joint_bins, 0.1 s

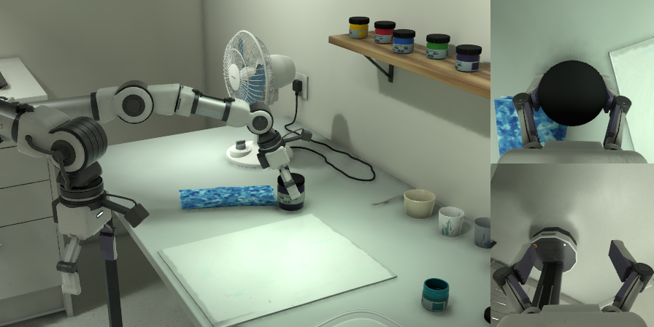R joints 133 0 56 0 -77 0, 680 -247 239, 0 0 -100, 0 -100 0, 96. L joints 103 26 27 -6 -50 2, 772 576 50, 37 17 -92, 42 -91 0, 70. Torso joints 513. Camera 1234 -1062 806, -32 87 -37, 94 33 -2

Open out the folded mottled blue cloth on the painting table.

130 128 132 131 133 123 255 134 128 137 126 131 127 165 128
